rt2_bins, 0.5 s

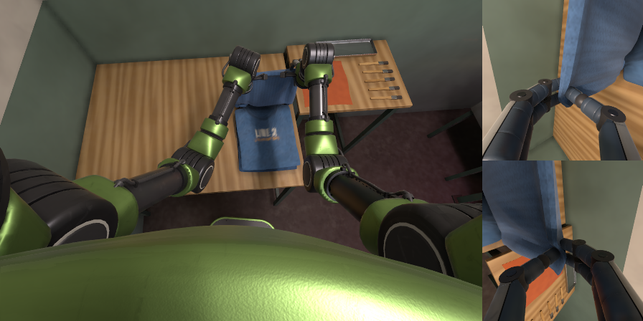R 741 -163 289, 77 12 -62, 61 10 78, 0, tips 0 -11 144, 12 4 148, -12 5 147. L 703 49 289, 77 13 -62, -61 -10 -78, 0, tips 0 12 145, 12 -5 148, -12 -6 147. Base. Camera 90 3 980, 34 3 -94, 7 -100 0

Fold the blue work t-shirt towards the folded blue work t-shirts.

0 98 124 104 128 127 128 255 128 128 128 128 128 128 128 128 128 100 123 104 128 126 128 255 128 128 128 128 128 128 128 128 128 128 128 128
